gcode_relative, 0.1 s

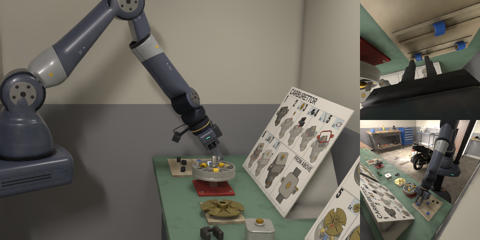R 600 -204 856, 45 -27 -85, 51 86 0, 27. Camera -357 -1246 1276, 59 78 -20, 80 -60 2

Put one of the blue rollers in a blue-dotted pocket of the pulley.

G91 G1 X-0.2 Y-0.3 Z-0.2 A0.0 B0.0 C0.0 S8.0
